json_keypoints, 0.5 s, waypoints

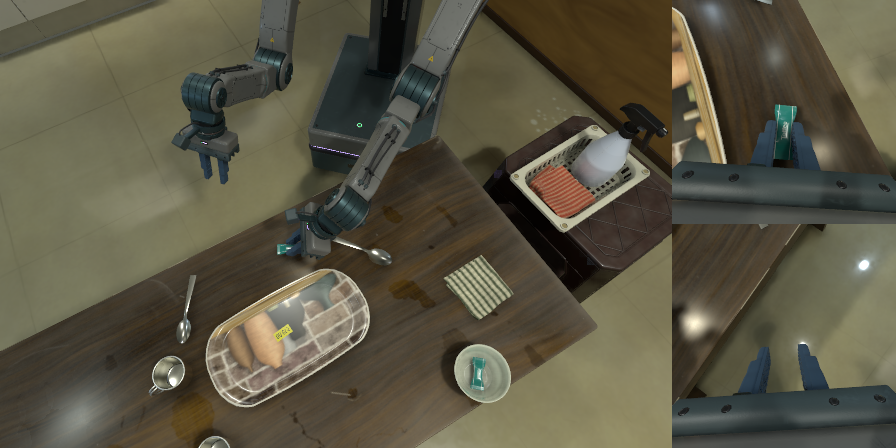R 685 -270 602, 34 -3 -94, -8 -100 0, 31. L 786 -56 536, 21 -57 -79, -94 -35 0, 17. Camera 1104 171 1418, -41 -15 -90, -28 96 -3
{"right": {"points": [644.0, -266.0, 714.8, 687.4, -244.1, 602.1, 683.2, -295.0, 602.2]}, "left": {"points": [759.8, 13.0, 631.2, 768.2, -62.1, 536.2, 803.0, -49.3, 536.3]}}

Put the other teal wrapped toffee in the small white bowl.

{"right": {"points": [643.8, -266.1, 714.9, 687.2, -244.2, 602.2, 683.1, -295.1, 602.3]}, "left": {"points": [809.4, 150.9, 713.0, 839.9, 115.1, 602.2, 852.1, 130.9, 602.3]}}
